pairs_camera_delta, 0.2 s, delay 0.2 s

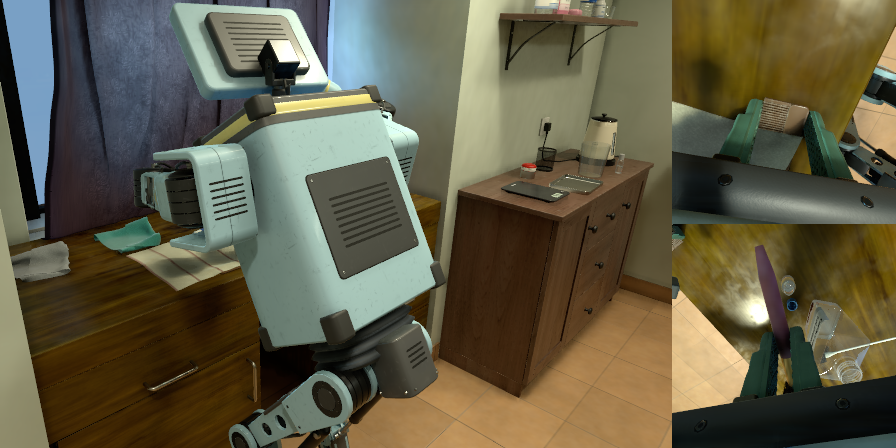R -175 -234 1650, -4 93 36, -45 -34 83, 13. L -209 83 1522, -3 93 36, 73 27 -63, 40. Base. Camera 1399, 4 -93 -36

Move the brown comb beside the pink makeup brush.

R: position x=+0 y=+0 z=+0 grip=-4 | L: position x=+3 y=+1 z=-3 grip=-6 | base forward=+0 left=+0 turn_left=+0.0
